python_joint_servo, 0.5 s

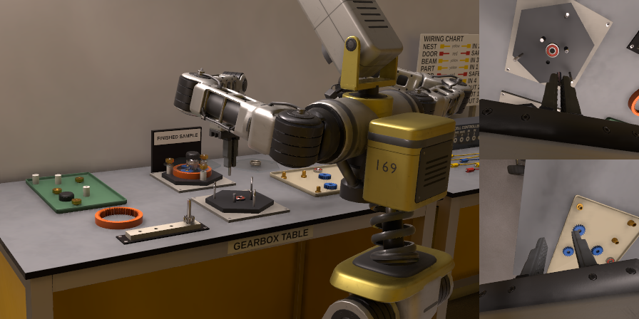R joints 97 85 -80 125 -80 104 -64, 318 -351 1022, 0 0 -100, 97 26 0, 40. L joints 98 -1 -97 66 101 -87 61, 475 -58 970, -1 1 -100, 9 100 0, 7. Torso joints 397. Base. Camera -666 1165 1409, 65 -72 -25, -73 -68 4
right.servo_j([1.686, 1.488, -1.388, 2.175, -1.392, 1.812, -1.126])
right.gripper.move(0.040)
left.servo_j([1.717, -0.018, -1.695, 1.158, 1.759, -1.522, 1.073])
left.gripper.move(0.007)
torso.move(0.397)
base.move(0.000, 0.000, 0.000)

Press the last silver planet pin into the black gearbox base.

right.servo_j([1.690, 1.487, -1.385, 2.173, -1.387, 1.817, -1.125])
left.servo_j([1.634, -0.119, -1.776, 1.045, 1.733, -1.422, 1.056])
left.gripper.move(0.000)
torso.move(0.395)
